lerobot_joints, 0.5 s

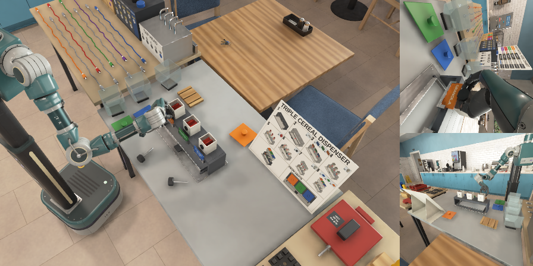R joints -17 33 38 96 82 -72 -115, 411 -461 148, 60 -21 -77, 35 94 2, 31, tips 15 25 124, 24 71 125, 7 71 125, -10 43 56, -22 42 51. Torso joints 790. Base. Camera -284 -1125 1320, 48 33 -82, 57 -82 0
{"j1.pos": -17.5, "j2.pos": 32.7, "j3.pos": 38.3, "j4.pos": 96.4, "j5.pos": 81.8, "j6.pos": -71.5, "j7.pos": -114.5, "grip.pos": 32, "thumb_x.pos": 15.0, "thumb_y.pos": 25.0, "thumb_z.pos": 123.9, "index_x.pos": 24.3, "index_y.pos": 70.5, "index_z.pos": 125.3, "middle_x.pos": 7.0, "middle_y.pos": 70.8, "middle_z.pos": 124.9, "ring_x.pos": -10.4, "ring_y.pos": 43.0, "ring_z.pos": 55.7, "little_x.pos": -21.9, "little_y.pos": 41.7, "little_z.pos": 51.1, "t1.pos": 790.1, "forward.pos": 0.0, "left.pos": 0.0, "turn_left.pos": 0.0}

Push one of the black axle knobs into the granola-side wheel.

{"j1.pos": -16.8, "j2.pos": 33.0, "j3.pos": 37.9, "j4.pos": 95.8, "j5.pos": 81.7, "j6.pos": -71.5, "j7.pos": -114.4, "grip.pos": 17, "thumb_x.pos": 16.3, "thumb_y.pos": 34.0, "thumb_z.pos": 121.4, "index_x.pos": 23.2, "index_y.pos": 65.7, "index_z.pos": 124.3, "middle_x.pos": 5.9, "middle_y.pos": 66.3, "middle_z.pos": 123.3, "ring_x.pos": -10.6, "ring_y.pos": 42.7, "ring_z.pos": 55.9, "little_x.pos": -21.5, "little_y.pos": 41.6, "little_z.pos": 51.0, "t1.pos": 790.1, "forward.pos": -0.1, "left.pos": 0.0, "turn_left.pos": 0.0}
